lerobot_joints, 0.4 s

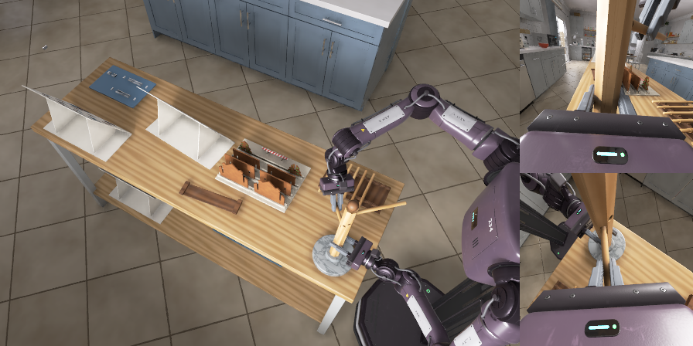R joints 96 32 -104 80 -67 32 27, 526 -85 1121, -19 42 -89, 91 42 1, 11. L joints 10 24 -73 91 51 -1 25, 500 -9 1015, 94 -34 0, -34 -94 0, 38. Torso joints 901. Base. Camera 599 615 2375, 16 -52 -84, -96 -26 -2
{"right_j1.pos": 96.5, "right_j2.pos": 32.1, "right_j3.pos": -104.5, "right_j4.pos": 79.6, "right_j5.pos": -67.4, "right_j6.pos": 32.3, "right_j7.pos": 26.9, "right_grip.pos": 10, "left_j1.pos": 10.2, "left_j2.pos": 24.0, "left_j3.pos": -72.9, "left_j4.pos": 90.6, "left_j5.pos": 50.9, "left_j6.pos": -0.9, "left_j7.pos": 25.4, "left_grip.pos": 34, "t1.pos": 901.0, "forward.pos": 0.0, "left.pos": 0.0, "turn_left.pos": 0.0}

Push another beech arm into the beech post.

{"right_j1.pos": 96.0, "right_j2.pos": 31.8, "right_j3.pos": -103.5, "right_j4.pos": 81.1, "right_j5.pos": -66.9, "right_j6.pos": 31.1, "right_j7.pos": 28.9, "right_grip.pos": 0, "left_j1.pos": 10.1, "left_j2.pos": 24.1, "left_j3.pos": -72.9, "left_j4.pos": 90.7, "left_j5.pos": 50.8, "left_j6.pos": -1.0, "left_j7.pos": 25.4, "left_grip.pos": 0, "t1.pos": 900.9, "forward.pos": 0.0, "left.pos": -0.1, "turn_left.pos": 0.0}
